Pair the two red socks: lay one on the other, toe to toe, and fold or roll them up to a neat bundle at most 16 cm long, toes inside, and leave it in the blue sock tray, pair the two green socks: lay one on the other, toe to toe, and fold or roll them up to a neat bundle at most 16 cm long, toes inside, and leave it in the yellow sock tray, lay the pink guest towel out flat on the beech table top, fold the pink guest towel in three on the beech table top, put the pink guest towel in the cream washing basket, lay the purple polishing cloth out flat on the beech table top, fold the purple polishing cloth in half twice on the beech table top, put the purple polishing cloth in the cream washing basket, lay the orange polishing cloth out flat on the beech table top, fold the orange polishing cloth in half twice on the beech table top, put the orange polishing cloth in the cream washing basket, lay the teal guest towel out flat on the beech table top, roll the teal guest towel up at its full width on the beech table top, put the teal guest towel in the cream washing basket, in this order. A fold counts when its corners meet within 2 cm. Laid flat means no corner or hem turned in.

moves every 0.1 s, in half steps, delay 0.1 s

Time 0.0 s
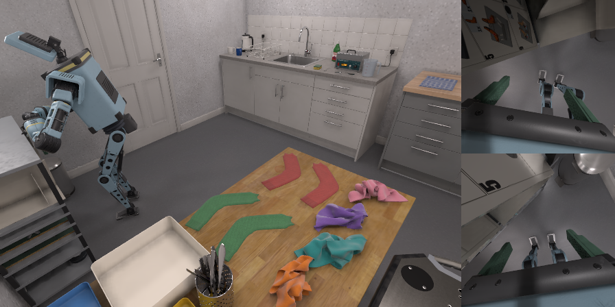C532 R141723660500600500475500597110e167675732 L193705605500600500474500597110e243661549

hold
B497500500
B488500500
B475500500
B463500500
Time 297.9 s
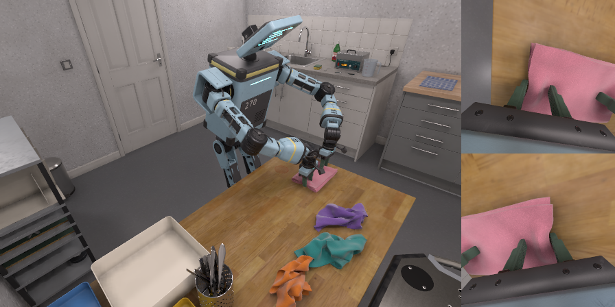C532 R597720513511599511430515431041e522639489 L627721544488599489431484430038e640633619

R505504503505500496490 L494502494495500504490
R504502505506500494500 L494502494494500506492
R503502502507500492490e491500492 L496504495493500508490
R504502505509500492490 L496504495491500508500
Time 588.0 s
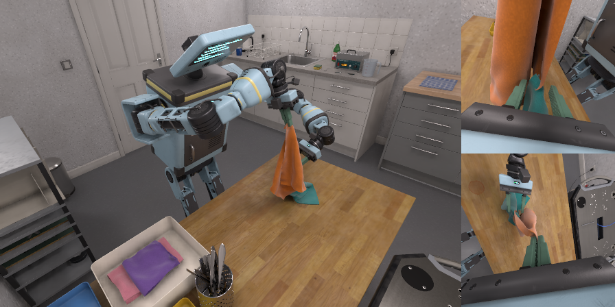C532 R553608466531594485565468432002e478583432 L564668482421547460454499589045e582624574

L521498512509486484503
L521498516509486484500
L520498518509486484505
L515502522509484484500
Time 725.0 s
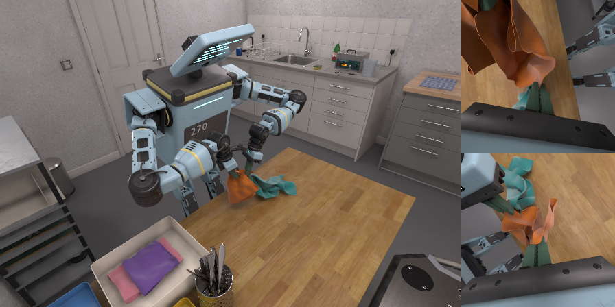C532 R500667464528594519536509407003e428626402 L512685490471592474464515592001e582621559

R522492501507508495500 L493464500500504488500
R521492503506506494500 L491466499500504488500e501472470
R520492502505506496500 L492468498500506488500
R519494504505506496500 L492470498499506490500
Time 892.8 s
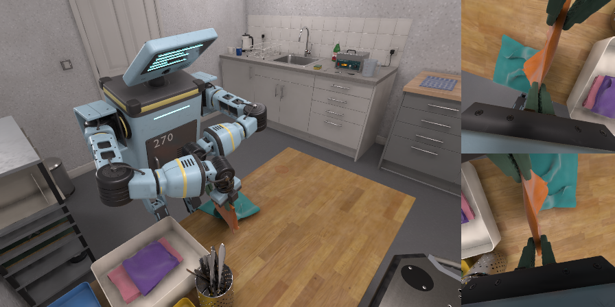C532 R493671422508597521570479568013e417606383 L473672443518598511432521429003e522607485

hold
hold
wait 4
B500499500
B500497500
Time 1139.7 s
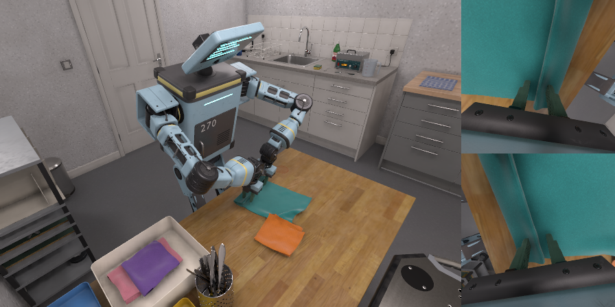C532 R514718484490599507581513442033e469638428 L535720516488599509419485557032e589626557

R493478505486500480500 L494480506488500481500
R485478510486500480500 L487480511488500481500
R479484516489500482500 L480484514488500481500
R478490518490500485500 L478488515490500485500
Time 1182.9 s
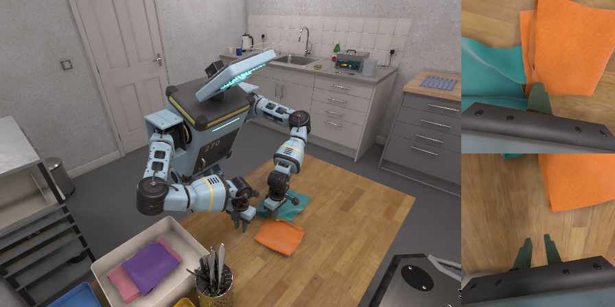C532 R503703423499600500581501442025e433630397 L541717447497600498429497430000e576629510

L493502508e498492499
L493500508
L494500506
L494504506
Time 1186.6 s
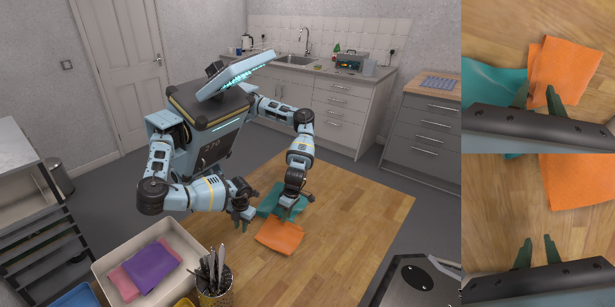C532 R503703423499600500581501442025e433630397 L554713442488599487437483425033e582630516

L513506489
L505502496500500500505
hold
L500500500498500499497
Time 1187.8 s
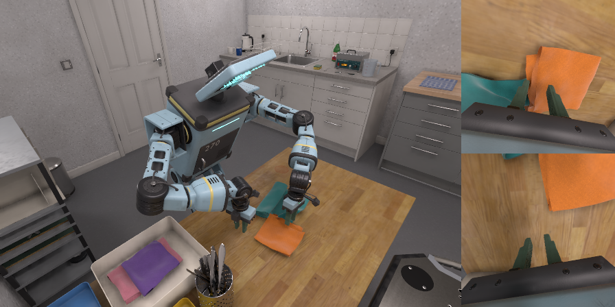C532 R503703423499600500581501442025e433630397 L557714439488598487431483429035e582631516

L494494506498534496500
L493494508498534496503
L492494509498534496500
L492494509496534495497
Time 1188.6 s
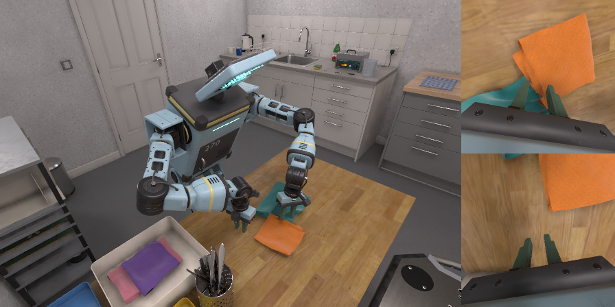C532 R503703423499600500581501442025e433630397 L554712443488599489404486477034e583629517

L490500510498534496500
L490500510498534496503
L489500512496534495500
L489500512496534495497e503492502
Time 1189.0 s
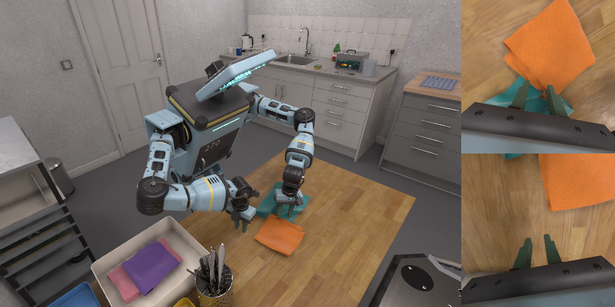C532 R503703423499600500581501442025e433630397 L552711445488599490401488500034e584629518

L490502513498534496500
L490502510498534496497
L491502508498534496500
L491502508498534496500
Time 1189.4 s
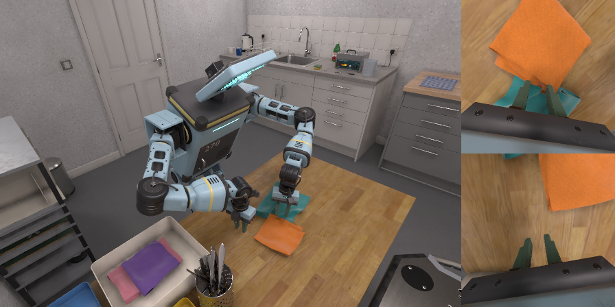C532 R503703423499600500581501442025e433630397 L549712448489599490404492528031e584629518

L493502508498534496500
L493504508496534495500e498496499
L493504505496534495500
L494502503498532496503
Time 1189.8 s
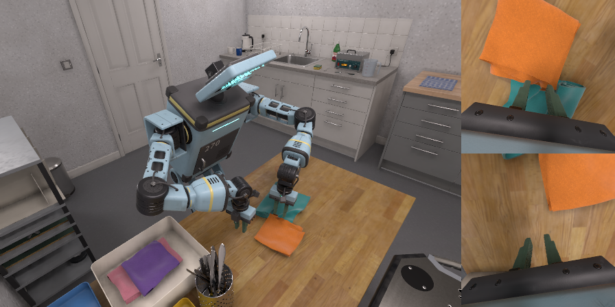C532 R502703423499600500581501442025e433630397 L547712449490599491415496552031e584629519

L495502504499520497500
L499500502500508500497
hold
hold
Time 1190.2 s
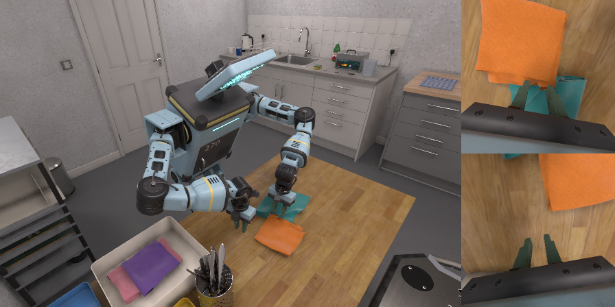C532 R503703423499600500581501442025e433630397 L546712450490599491424498565031e584629518

hold
hold
L500508496509500489500
L500516493518500480500
L495520493523500476500
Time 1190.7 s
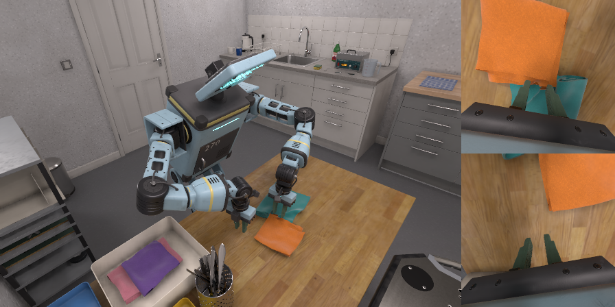C532 R503703423499600500581501442025e433630397 L547713450492599493424498565031e583629517

L494522494523500476500
L495520497518500480500
L497516498513500485500e460504465
L500510500508500491500
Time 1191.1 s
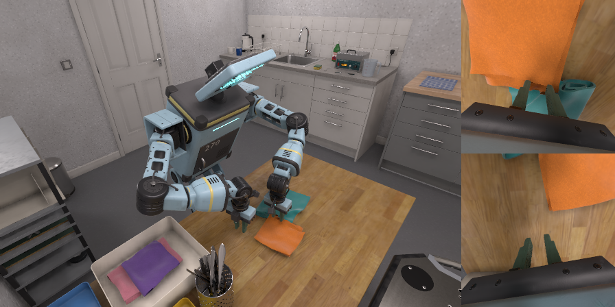C532 R502703423499600500581501442025e433630397 L546717448508599509424500565031e572630506

L500506500
hold
L500504500
L500502500500500500497
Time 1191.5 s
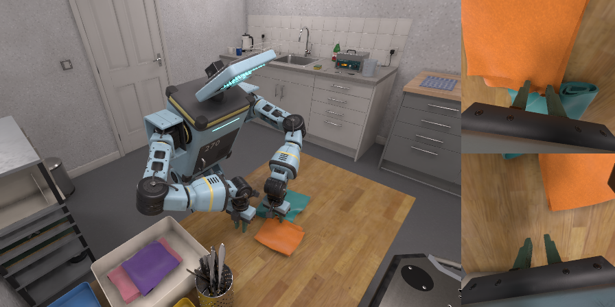C532 R503703423499600500581501442025e433630397 L546719448512598513424501565031e569631503

hold
L500498500500500500497
hold
L500500500500500500497
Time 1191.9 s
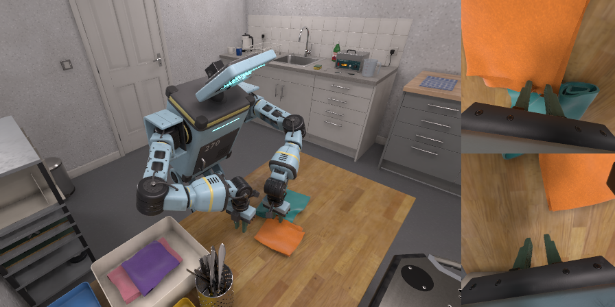C532 R503703423499600500581501442025e433630397 L546719448512598513424501565025e569631503

hold
L500500500500500500496
hold
hold
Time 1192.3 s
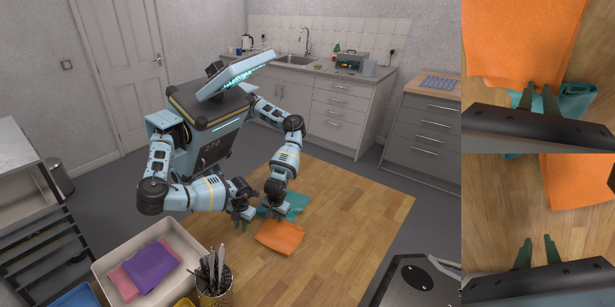C532 R503703423499600500581501442025e433630397 L546719448512598513424501565018e569631503

hold
L500500500500500500497
hold
L500500500500500500497
hold
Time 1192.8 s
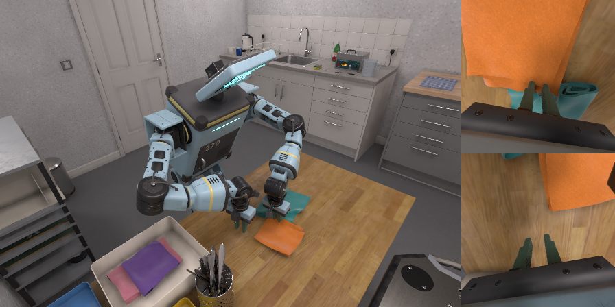C532 R503703423499600500581501442025e433630397 L546719448512598513424501565015e569631503

hold
hold
L500502500500500500497
hold
L500500500500500500497
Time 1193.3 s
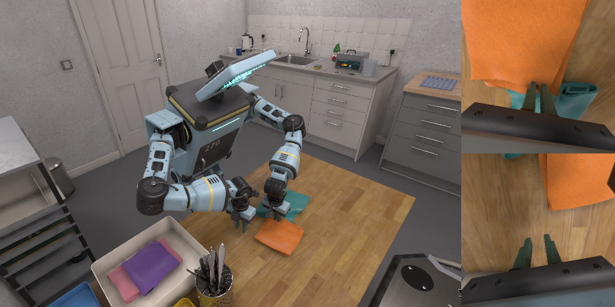C532 R503703423499600500581501442025e433630397 L546719448512598513424501565009e569631503

hold
L500500500500500500497
hold
hold
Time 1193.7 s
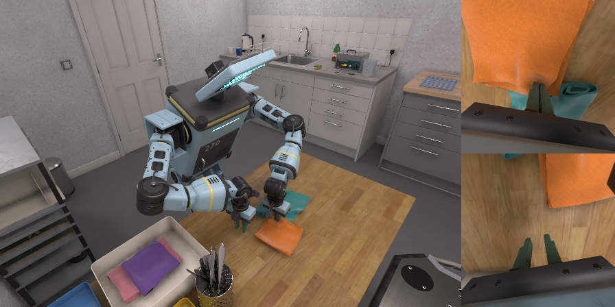C532 R503703423499600500581501442025e433630397 L546719448512598513424501565001e569631503

L500500500
hold
L500500500500500500507
hold
hold
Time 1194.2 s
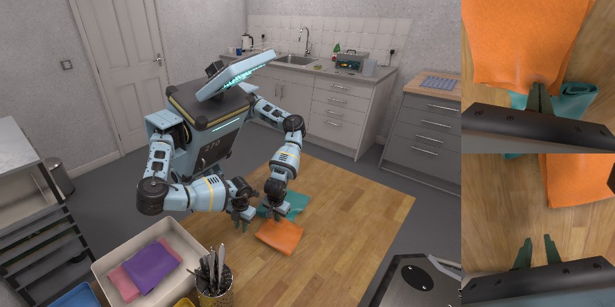C532 R503703423499600500581501442025e433630397 L546719448512598513424501565002e569631503

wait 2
L500496500
L499490502
L499486502
L498484503
L495484504
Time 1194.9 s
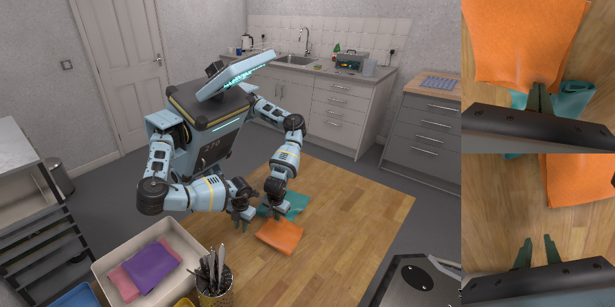C532 R503703423499600500581501442025e433630397 L546717449512598513424501565002e569630504

L494486506
L492492507
L492496507
L490498506
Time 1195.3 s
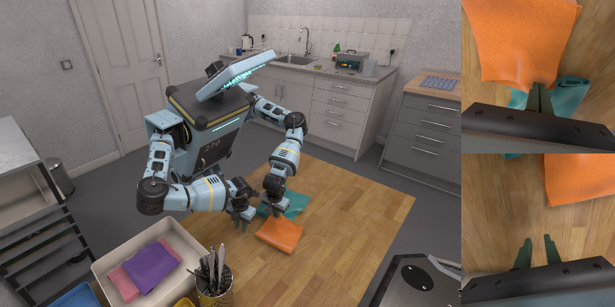C532 R503703423499600500581501442025e433630397 L545715450512598513424501565002e570628504

L493498505
L495500504
hold
hold
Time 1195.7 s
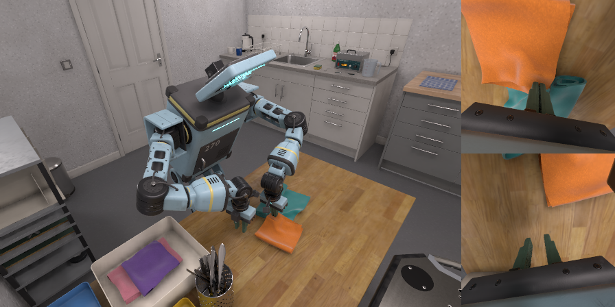C532 R503703423499600500581501442025e433630397 L543714451512598513424501565002e570627504

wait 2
L499504497
L499510497
L500512496
L500510496
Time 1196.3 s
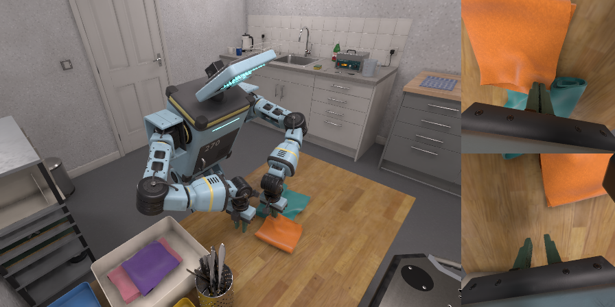C532 R503703423499600500581501442025e433630397 L543716451512598513424501565002e570628504

L500510496
L499508497500500500514
L498504499500500500506
L497502501500500500509
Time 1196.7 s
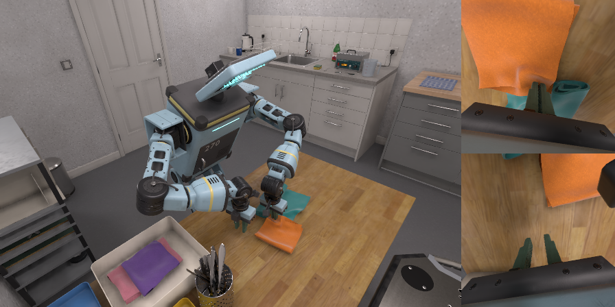C532 R503703423499600500581501442025e433630397 L543718450512598513424501565010e569630503

L497500501
L497496501500500500504
L497490501
L500486500500500500504e502486501
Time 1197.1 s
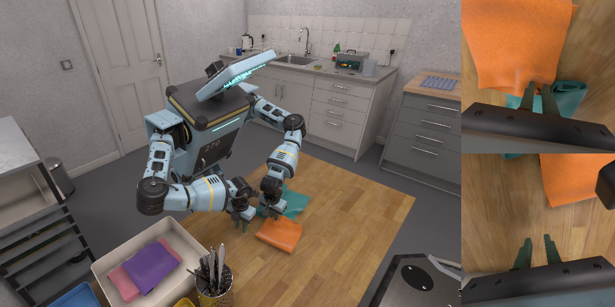C532 R503703423499600500581501442025e433630397 L542717450512598513424501565015e569630503

L502482501
L503476502500500500506
L510474503
L513476505500500500508
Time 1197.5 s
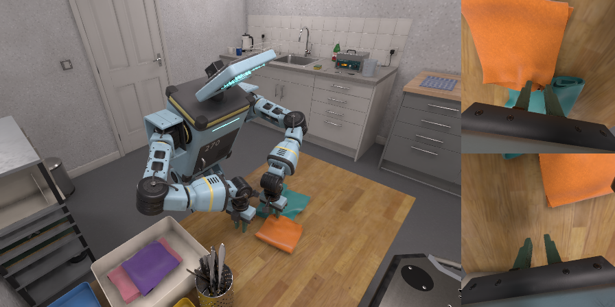C532 R503703423499600500581501442025e433630397 L542713450512598513424501565025e570627504

L514482508
L516486509
L510492506
hold
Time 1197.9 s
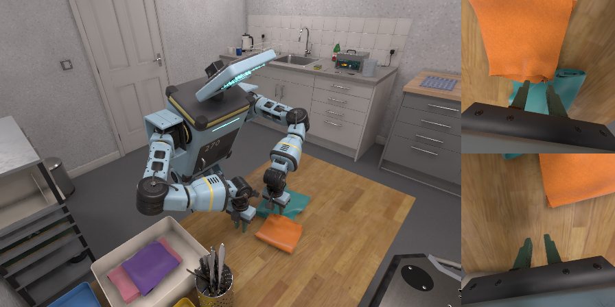C532 R503703423499600500581501442025e433630397 L545709452513598513424501565033e573624506

hold
L501498510499498502504
L502494520498498503500
L506492526496498502500e523482520
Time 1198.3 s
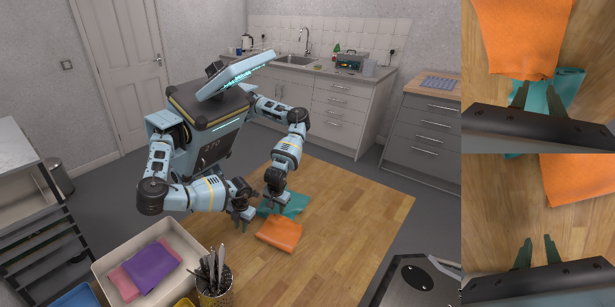C532 R502703423499600500581501442025e433630397 L546709453512598513424501565034e574624507

L504492530496498502500
L503492534498498503500
R502498501 L506492538498498503500
R505500512 L505496542498498503500
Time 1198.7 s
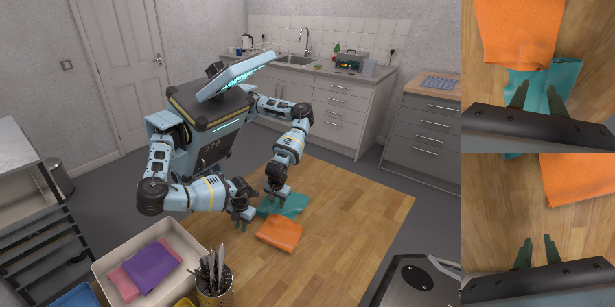C532 R503703423499600500581501442025e433630397 L547707460509599510423501563037e579620512

R512502523500500500505 L505498547498498503503
R517500531 L503500546
R519500534 L502500548497498501500
R523500536 L503498550496498502497e525488537
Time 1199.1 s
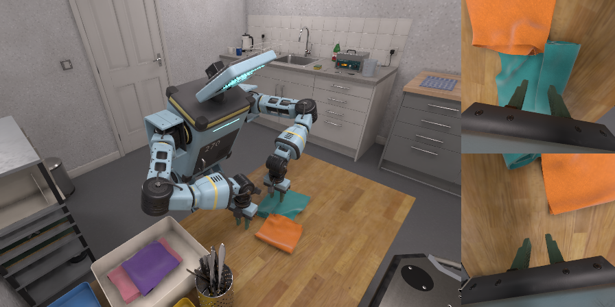C532 R505703428499600500581501442030e437631397 L548706470507599508422501562040e585619519

R525502540 L505498551498498503500
R528502544 L505500551498498503500
R530504548500500500505e550502510 L504502553498498503500
R533504551 L503502550498498503500
